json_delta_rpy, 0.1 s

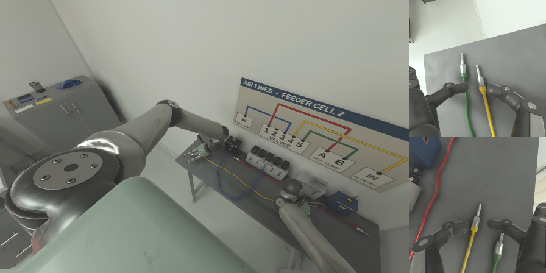R 536 -230 37, 7 -55 -83, -95 -29 11, 29, tips 0 -24 129, 23 101 131, 0 23 130, -23 102 129. L 543 402 39, 9 54 -84, 94 -31 -11, 29, tips 0 24 129, 23 -103 129, 0 -23 131, -23 -102 129. Base. Camera 120 48 804, 54 40 -74, 59 -81 0

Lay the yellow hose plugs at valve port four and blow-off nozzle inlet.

{"right": {"position": {"x": 0.0, "y": 0.3, "z": -1.2}}, "left": {"position": {"x": 0.2, "y": -0.1, "z": -1.6}}}
